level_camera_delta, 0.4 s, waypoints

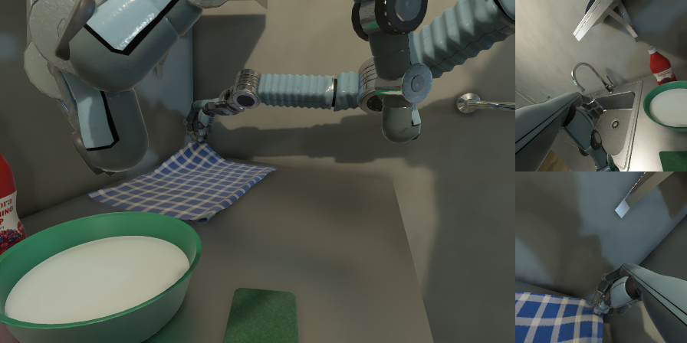R -165 169 856, -15 98 16, -66 -22 72, 0, tips 16 78 127, 25 91 128, 6 91 128, -11 90 123, -28 93 106. L 14 14 125, 0 100 0, 90 0 43, 108, tips 16 -23 126, 25 -155 127, 7 -155 127, -11 -156 122, -28 -156 103. Camera 1157, 1 30 95, 100 -5 0

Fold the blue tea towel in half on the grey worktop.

R491539523503500503501t501509497i499494498m500496499l500500500 L500500500
